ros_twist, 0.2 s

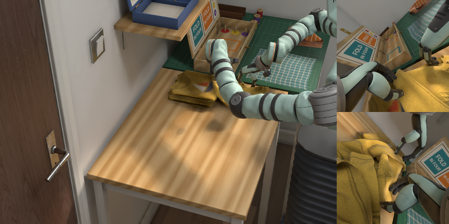R 478 -163 13, 0 0 -100, 100 0 0, 29, tips 13 18 105, 18 60 105, 4 60 105. L 597 -108 63, 0 1 -100, -50 87 0, 28, tips 13 -19 105, 17 -60 106, 3 -60 105. Base. Camera -100 1563 1268, 38 -69 -61, -88 -47 -1

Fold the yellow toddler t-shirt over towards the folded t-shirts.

right_twist: {linear: {x: -0.001, y: 0.000, z: -0.011}, angular: {x: 0.00, y: 0.00, z: 0.00}}
right_gripper: {position: 0.030}
right_thumb: {thumb_x: 0.000, thumb_y: 0.000, thumb_z: 0.000}
right_index: {index_x: 0.000, index_y: 0.000, index_z: 0.000}
right_middle: {middle_x: 0.000, middle_y: 0.000, middle_z: 0.000}
left_twist: {linear: {x: -0.001, y: -0.001, z: -0.006}, angular: {x: 0.00, y: 0.00, z: 0.00}}
left_gripper: {position: 0.029}
left_thumb: {thumb_x: 0.000, thumb_y: 0.000, thumb_z: 0.000}
left_index: {index_x: 0.000, index_y: 0.000, index_z: 0.000}
left_middle: {middle_x: 0.000, middle_y: 0.000, middle_z: 0.000}
cmd_vel: {linear: {x: 0.000, y: 0.000}, angular: {z: 0.00}}
